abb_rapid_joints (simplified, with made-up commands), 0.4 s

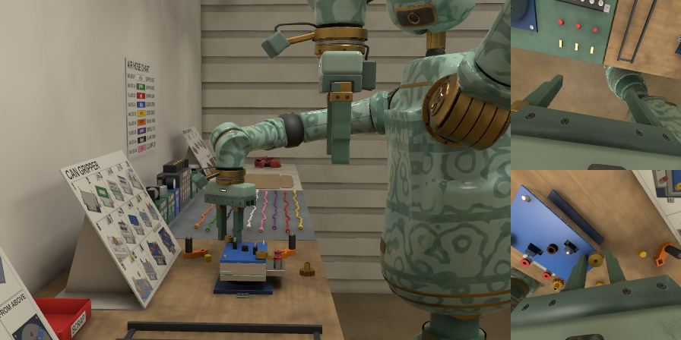R joints 84 23 -88 93 -135 106 157, 477 -76 89, 1 0 -100, 86 -51 0, 32. L joints 28 142 -20 128 160 -84 35, 275 413 325, 0 0 -100, 0 -100 0, 110. Torso joints 354. Base. Camera 324 1140 384, 8 -99 -12, -100 -8 0
T_ROB_R: MoveAbsJ [84.4,23.0,-88.2,93.1,-134.9,106.0,157.0], v10, fine, tool0;
T_ROB_R: g_MoveTo 31.8;
T_ROB_L: MoveAbsJ [27.9,141.6,-19.6,127.5,159.5,-84.4,34.8], v10, fine, tool0;
T_ROB_L: g_MoveTo 110.0;
Set_torso [354.4];
Set_base [0.0,0.0,0.0];

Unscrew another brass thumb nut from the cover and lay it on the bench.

T_ROB_R: MoveAbsJ [84.4,23.1,-88.2,93.2,-135.0,106.2,157.7], v10, fine, tool0;
T_ROB_R: g_MoveTo 0.0;
T_ROB_L: MoveAbsJ [27.9,141.6,-19.6,127.6,159.5,-84.4,34.8], v10, fine, tool0;
